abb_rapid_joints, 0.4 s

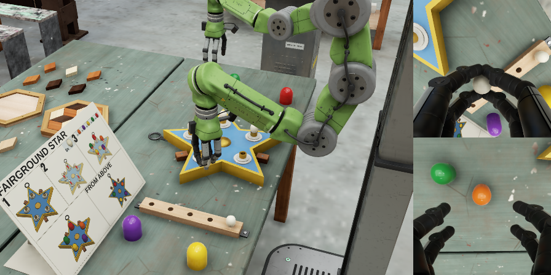R joints 22 20 31 54 132 132 20, 559 -388 176, 0 0 -100, 0 100 0, 82, tips 18 -49 147, 18 49 147, -18 49 147, -18 -49 147. L joints 3 -16 23 110 112 157 63, 379 213 150, 0 1 -100, -69 72 1, 0, tips 18 4 147, 18 -6 147, -18 -4 146, -18 6 146. Torso joints 839. Base. Camera 30 1187 941, 28 -77 -57, -94 -34 0
T_ROB_R: MoveAbsJ [21.7,19.5,31.2,53.6,131.9,131.7,20.3], vmax, fine, tool0;
T_ROB_R: g_MoveTo 81.6;
T_ROB_R: Set_thumb [18.4,-49.0,146.6];
T_ROB_R: Set_index [18.4,48.6,146.8];
T_ROB_R: Set_middle [-18.4,48.6,146.8];
T_ROB_R: Set_ring [-18.4,-48.7,146.8];
T_ROB_L: MoveAbsJ [2.5,-16.2,22.6,109.6,111.8,156.7,63.4], vmax, fine, tool0;
T_ROB_L: g_MoveTo 0.0;
T_ROB_L: Set_thumb [18.4,4.5,146.8];
T_ROB_L: Set_index [18.4,-5.7,147.2];
T_ROB_L: Set_middle [-18.4,-4.4,146.3];
T_ROB_L: Set_ring [-18.4,6.1,145.9];
Set_torso [839.0];
Set_base [0.0,0.0,0.0];

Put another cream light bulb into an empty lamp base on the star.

T_ROB_R: MoveAbsJ [21.7,19.4,31.3,53.7,131.9,131.7,20.2], vmax, fine, tool0;
T_ROB_R: g_MoveTo 81.9;
T_ROB_R: Set_thumb [18.4,-49.2,146.6];
T_ROB_R: Set_index [18.4,49.0,146.8];
T_ROB_R: Set_middle [-18.4,49.0,146.8];
T_ROB_R: Set_ring [-18.4,-49.0,146.8];
T_ROB_L: MoveAbsJ [-6.2,-8.7,16.1,109.4,110.9,158.0,88.1], vmax, fine, tool0;
T_ROB_L: Set_thumb [18.8,-11.5,138.9];
T_ROB_L: Set_index [18.4,18.2,134.1];
T_ROB_L: Set_middle [-18.4,16.6,134.3];
T_ROB_L: Set_ring [-18.4,-13.9,135.0];
